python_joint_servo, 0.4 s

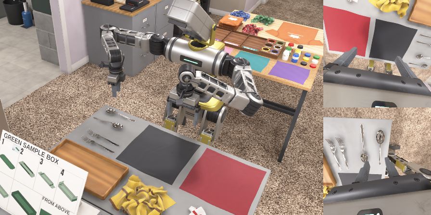R joints 84 86 -82 135 -89 92 -57, 297 -316 987, 0 0 -100, -96 -28 0, 44. L joints 91 31 -65 94 93 -115 64, 446 133 1113, 0 0 -100, 0 -100 0, 110. Torso joints 431. Base. Camera 1433 566 1952, -71 -38 -59, -50 86 5
right.servo_j([1.474, 1.498, -1.428, 2.348, -1.546, 1.611, -1.000])
right.gripper.move(0.044)
left.servo_j([1.591, 0.537, -1.141, 1.641, 1.624, -2.008, 1.120])
left.gripper.move(0.110)
torso.move(0.431)
base.move(0.000, 0.000, 0.000)

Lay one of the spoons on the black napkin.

right.servo_j([1.306, 1.547, -1.542, 2.387, -1.746, 1.411, -0.806])
right.gripper.move(0.041)
